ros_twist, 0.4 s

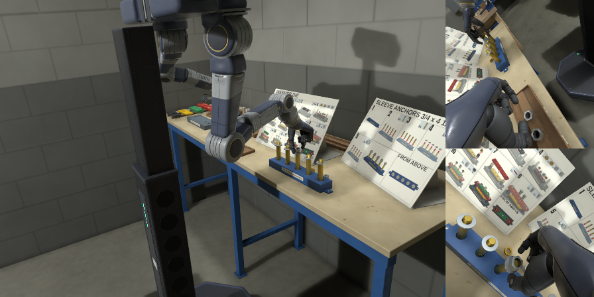R 441 -73 124, 0 -1 -100, 98 19 0, 25, tips 15 19 124, 15 75 125, 6 44 74, -10 41 65, -22 39 59. L 384 370 102, 0 0 -100, 0 100 0, 19, tips 17 -23 107, 17 -71 108, 6 -43 74, -10 -40 66, -21 -39 59. Base. Camera -357 -979 595, 43 83 -35, 87 -48 -8

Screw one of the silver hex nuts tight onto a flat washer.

right_twist: {linear: {x: 0.001, y: 0.005, z: -0.001}, angular: {x: 0.00, y: 0.00, z: 1.57}}
right_gripper: {position: 0.026}
right_thumb: {thumb_x: 0.000, thumb_y: 0.000, thumb_z: 0.000}
right_index: {index_x: 0.000, index_y: 0.000, index_z: 0.000}
right_middle: {middle_x: 0.000, middle_y: 0.000, middle_z: 0.000}
right_ring: {ring_x: 0.000, ring_y: -0.003, ring_z: 0.002}
right_little: {little_x: 0.000, little_y: 0.000, little_z: 0.000}
left_twist: {linear: {x: -0.001, y: 0.001, z: 0.000}, angular: {x: 0.00, y: 0.00, z: 0.00}}
left_gripper: {position: 0.019}
left_thumb: {thumb_x: 0.000, thumb_y: 0.000, thumb_z: 0.000}
left_index: {index_x: 0.000, index_y: 0.000, index_z: 0.000}
left_middle: {middle_x: 0.000, middle_y: 0.000, middle_z: 0.000}
left_ring: {ring_x: 0.000, ring_y: 0.000, ring_z: 0.000}
left_little: {little_x: 0.000, little_y: 0.000, little_z: 0.000}
cmd_vel: {linear: {x: 0.000, y: 0.000}, angular: {z: 0.000}}
